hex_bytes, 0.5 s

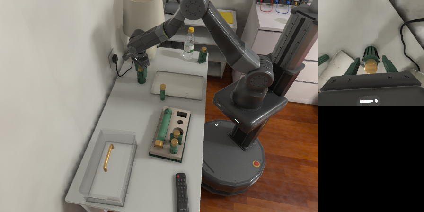R -100 870 974, 1 100 1, -63 0 78, 67. Base. Camera 945, 0 77 64, 100 -1 0

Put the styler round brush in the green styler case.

7FA8058038077FB800669800800800
